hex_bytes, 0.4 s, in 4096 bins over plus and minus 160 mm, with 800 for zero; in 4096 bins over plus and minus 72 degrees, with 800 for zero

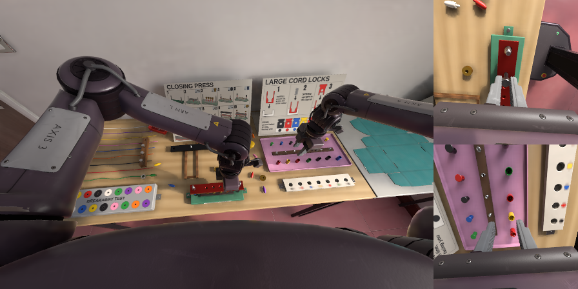R 370 582 359, 0 100 0, 8 0 -100, 37. L 41 563 197, 0 100 0, 8 0 -100, 13. Base. Head -2 56. Camera 690, 0 83 55, 100 0 0

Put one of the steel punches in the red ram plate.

800800800800800800AAA8087FF883800800800FFF800800800800800
